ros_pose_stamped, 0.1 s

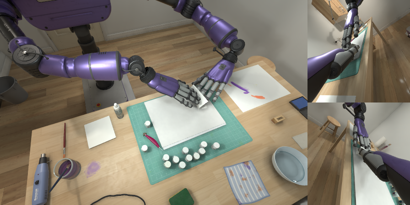R 746 423 746, 18 6 -98, 40 90 14, 51, tips 97 182 130, 46 250 170, 6 267 179, -31 254 171, -69 210 155. L 747 731 698, 20 -17 -96, -41 88 -24, 51, tips 98 -182 130, 46 -250 170, 8 -268 179, -31 -254 170, -69 -214 149. Camera 1175 149 1507, -50 19 -84, 35 93 1
right_pose: {position: {x: 0.7455, y: 0.4228, z: 0.7459}, orientation: {x: 0.213, y: 0.972, z: 0.052, w: 0.083}}
right_gripper: {position: 0.0509}
right_thumb: {thumb_x: 0.0973, thumb_y: 0.1817, thumb_z: 0.1302}
right_index: {index_x: 0.0460, index_y: 0.2504, index_z: 0.1701}
right_middle: {middle_x: 0.0061, middle_y: 0.2672, middle_z: 0.1794}
right_ring: {ring_x: -0.0313, ring_y: 0.2537, ring_z: 0.1708}
right_little: {little_x: -0.0691, little_y: 0.2105, little_z: 0.1550}
left_pose: {position: {x: 0.7466, y: 0.7308, z: 0.6982}, orientation: {x: -0.222, y: 0.966, z: -0.105, w: 0.081}}
left_gripper: {position: 0.0508}
left_thumb: {thumb_x: 0.0975, thumb_y: -0.1821, thumb_z: 0.1298}
left_index: {index_x: 0.0462, index_y: -0.2501, index_z: 0.1702}
left_middle: {middle_x: 0.0075, middle_y: -0.2681, middle_z: 0.1788}
left_ring: {ring_x: -0.0309, ring_y: -0.2538, ring_z: 0.1701}
left_little: {little_x: -0.0694, little_y: -0.2144, little_z: 0.1494}

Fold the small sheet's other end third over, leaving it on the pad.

right_pose: {position: {x: 0.7457, y: 0.4364, z: 0.7450}, orientation: {x: 0.210, y: 0.972, z: 0.057, w: 0.088}}
right_gripper: {position: 0.0517}
right_thumb: {thumb_x: 0.0974, thumb_y: 0.1817, thumb_z: 0.1302}
right_index: {index_x: 0.0473, index_y: 0.2510, index_z: 0.1694}
right_middle: {middle_x: 0.0076, middle_y: 0.2679, middle_z: 0.1786}
right_ring: {ring_x: -0.0313, ring_y: 0.2537, ring_z: 0.1707}
right_little: {little_x: -0.0700, little_y: 0.2146, little_z: 0.1493}
left_pose: {position: {x: 0.7458, y: 0.7301, z: 0.6952}, orientation: {x: -0.217, y: 0.969, z: -0.094, w: 0.077}}
left_gripper: {position: 0.0496}
left_thumb: {thumb_x: 0.0974, thumb_y: -0.1822, thumb_z: 0.1300}
left_index: {index_x: 0.0472, index_y: -0.2500, index_z: 0.1704}
left_middle: {middle_x: 0.0090, middle_y: -0.2650, middle_z: 0.1821}
left_ring: {ring_x: -0.0311, ring_y: -0.2534, ring_z: 0.1706}
left_little: {little_x: -0.0694, little_y: -0.2145, little_z: 0.1493}
